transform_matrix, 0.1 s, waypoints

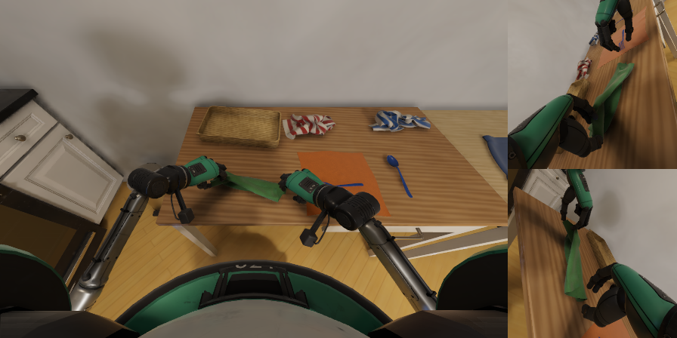R 341 -116 902, 30 1 -96, 73 65 23, 29, tips 15 25 124, 23 69 125, 7 69 125, -10 40 66, -22 39 59. L 384 129 900, 28 0 -96, -60 78 -18, 29, tips 15 -25 125, 24 -69 125, 6 -69 125, -10 -40 66, -22 -39 60. Base. Head 0 52. Camera 95 0 1377, 58 0 -82, 0 -100 0
right matrix: -0.619 0.727 0.296 0.341 0.763 0.647 0.006 -0.116 -0.187 0.229 -0.955 0.902; gripper: 0.029; thumb: 0.015 0.025 0.124; index: 0.023 0.069 0.125; middle: 0.007 0.069 0.125; ring: -0.010 0.040 0.066; little: -0.022 0.039 0.059
left matrix: -0.747 -0.600 0.285 0.384 -0.627 0.779 -0.001 0.129 -0.221 -0.180 -0.959 0.900; gripper: 0.029; thumb: 0.015 -0.025 0.125; index: 0.024 -0.069 0.125; middle: 0.006 -0.069 0.125; ring: -0.010 -0.040 0.066; little: -0.022 -0.039 0.060
base: 0.000 0.000 0.000
head: -0.001 0.906

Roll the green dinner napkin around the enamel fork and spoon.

right matrix: -0.453 0.878 0.157 0.342 0.892 0.448 0.064 -0.122 -0.014 0.169 -0.985 0.918; middle: 0.006 0.070 0.125; ring: -0.010 0.040 0.065; little: -0.021 0.040 0.059
left matrix: -0.605 -0.783 0.144 0.383 -0.795 0.604 -0.059 0.135 -0.041 -0.151 -0.988 0.914; thumb: 0.015 -0.024 0.124; middle: 0.006 -0.070 0.125; little: -0.021 -0.039 0.060
base: 0.000 0.001 0.001
head: 0.015 0.894
